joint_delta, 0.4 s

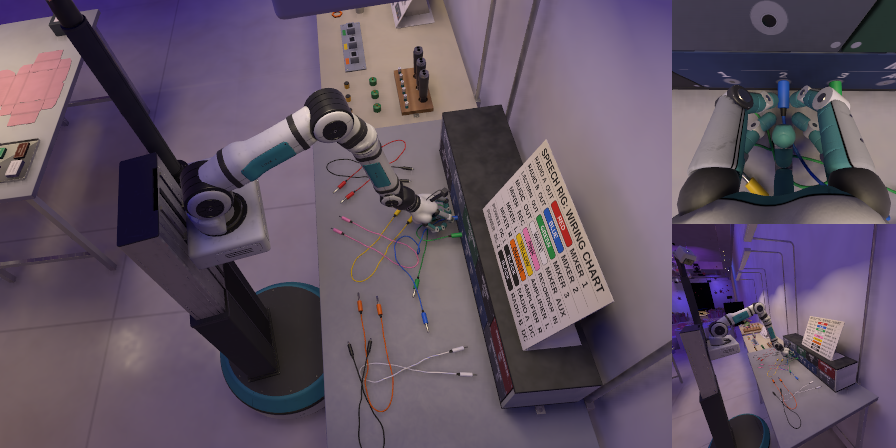R joints -4 65 100 20 -28 136, 707 3 892, 66 -11 -74, -69 -49 -54, 26, tips 0 -25 147, 24 -8 147, 11 15 146, 12 -17 93, -17 -5 146. Torso joints 876. Base. Camera 329 -766 2225, 2 54 -84, 96 -23 -13

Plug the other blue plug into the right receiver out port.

R489422598516479504499t500500500i500500501m500500500r500500500l500500500 B500500500
